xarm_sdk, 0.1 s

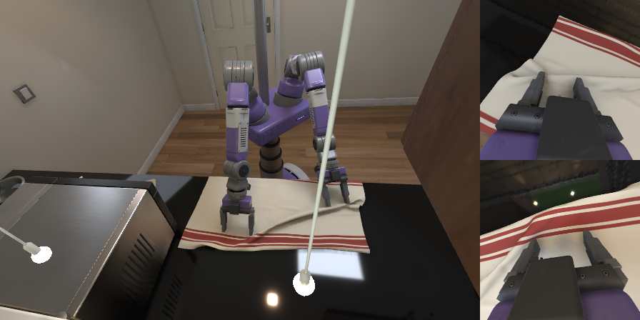R 452 -538 19, 34 -37 -87, -73 -68 0, 88. L 600 -188 20, 67 -36 -65, -48 -88 0, 59. Camera 865 -707 754, -64 35 -68, 58 81 -13
right.set_servo_cartesian([452.5, -537.8, 18.5, -180.0, -30.1, -46.9])
right.set_gripper_position(798)
left.set_servo_cartesian([600.1, -187.7, 19.6, -179.9, -49.3, -28.8])
left.set_gripper_position(534)

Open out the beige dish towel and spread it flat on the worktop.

right.set_servo_cartesian([452.7, -537.8, 15.6, -180.1, -29.8, -46.9])
left.set_servo_cartesian([600.3, -187.1, 16.7, -179.8, -49.0, -28.9])
